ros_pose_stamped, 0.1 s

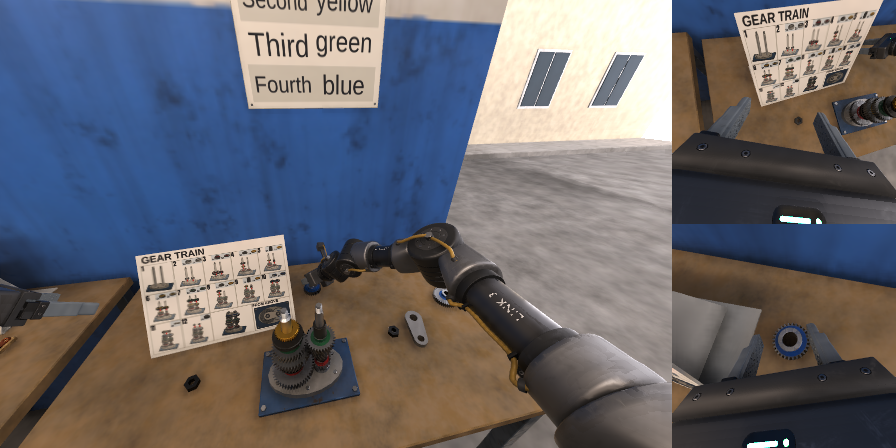R 773 -54 856, 61 35 -71, 49 -87 0, 61. L 515 410 1116, 59 -27 -77, -41 -91 0, 88. Base. Head -11 30. Camera 139 -18 1448, 85 -17 -50, -20 -98 0
right_pose: {position: {x: 0.7730, y: -0.0543, z: 0.8557}, orientation: {x: -0.895, y: -0.234, z: -0.368, w: 0.097}}
right_gripper: {position: 0.0614}
left_pose: {position: {x: 0.5146, y: 0.4097, z: 1.1157}, orientation: {x: 0.919, y: -0.197, z: 0.334, w: 0.073}}
left_gripper: {position: 0.0884}
base: {forward: 0.0000, left: 0.0000, turn_left: 0.000}
head: {pan: -0.199, tilt: 0.522}

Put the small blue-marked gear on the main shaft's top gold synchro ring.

right_pose: {position: {x: 0.7823, y: -0.0540, z: 0.8406}, orientation: {x: -0.894, y: -0.237, z: -0.368, w: 0.098}}
left_pose: {position: {x: 0.5143, y: 0.4095, z: 1.1159}, orientation: {x: 0.918, y: -0.198, z: 0.335, w: 0.073}}
base: {forward: -0.0001, left: 0.0000, turn_left: 0.000}
